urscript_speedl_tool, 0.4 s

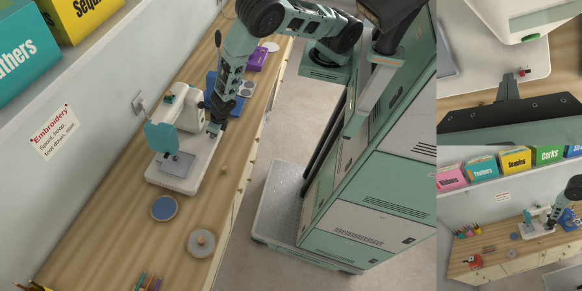R -26 897 727, -19 98 7, 34 0 94, 0. Camera 966, 0 80 60, 100 0 0

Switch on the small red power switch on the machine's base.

speedl(in_tool([-0.002, 0.001, 0.015, 0.00, 0.00, 0.00]), a=5)
rq_move(244)
